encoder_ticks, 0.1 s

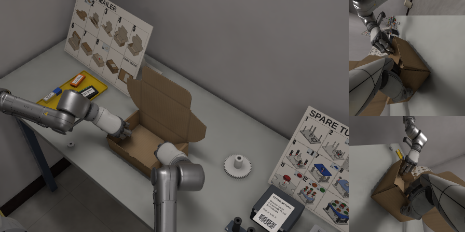R joints 23 29 -20 113 60 -64 -52, 634 -117 68, 48 20 -85, 5 97 26, 23, tips 16 32 135, 26 73 137, 7 70 135, -11 43 72. L joints 42 50 -64 115 34 -39 -17, 631 105 35, 58 2 -81, -6 100 -2, 4, tips 16 -37 134, 25 -56 135, 7 -58 136, -11 -47 60. Torso joints 762. Base. Camera 61 -630 1202, 49 42 -76, 65 -76 0
2308,2378,1816,3338,2729,1320,1455,23,16,32,135,26,73,137,7,70,135,-11,43,72,2520,2619,1319,3353,2437,1604,1854,4,16,-37,134,25,-56,135,7,-58,136,-11,-47,60,762,0,0,2048

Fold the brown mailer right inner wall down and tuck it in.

2286,2367,1773,3353,2607,1342,1443,20,15,33,134,26,68,136,7,69,135,-11,43,72,2520,2617,1317,3348,2440,1606,1853,0,14,-57,127,23,-46,131,7,-53,134,-11,-47,60,762,0,0,2048
